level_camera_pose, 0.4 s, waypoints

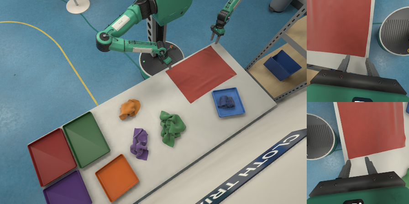R 103 1127 727, 32 94 -9, 53 -25 -81, 45. L 505 1150 993, -7 95 -31, -43 25 87, 50. Base. Camera 2015, -1 94 35, 100 1 0
R526782432532594491553475419045 L626788498493595469457525587050 B500500500

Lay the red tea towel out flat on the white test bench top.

R522790435556580481546450427049 L628790500492581442455549575050
